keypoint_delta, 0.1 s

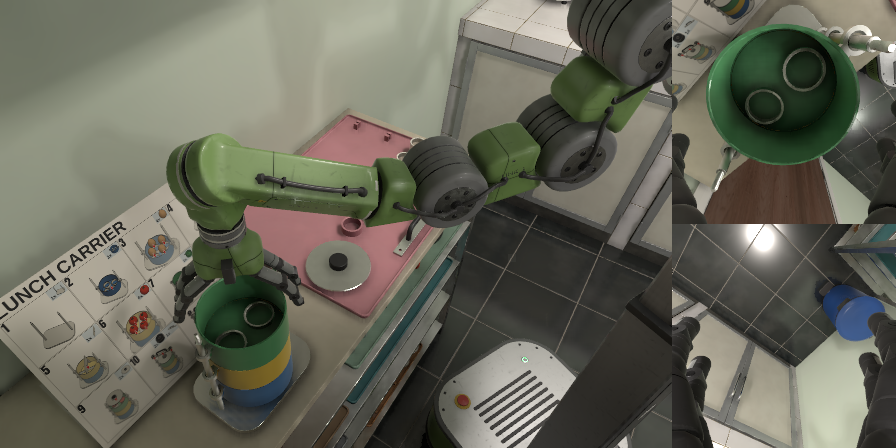R 677 657 1162, 0 100 0, -99 0 -12, 126, tips 18 -74 147, 18 74 147, -18 74 147, -18 -74 147. L -145 632 450, 0 100 0, 98 0 17, 126, tips 18 88 138, 18 -87 139, -18 -87 139, -18 87 138. Base. Camera 859, 0 72 69, 100 0 0

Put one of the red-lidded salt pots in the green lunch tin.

R500500500500500500500500500i500500500m500500500r500500500 L499472500501500500501501500t500499500i500499499m500500500r500500500 B500500500
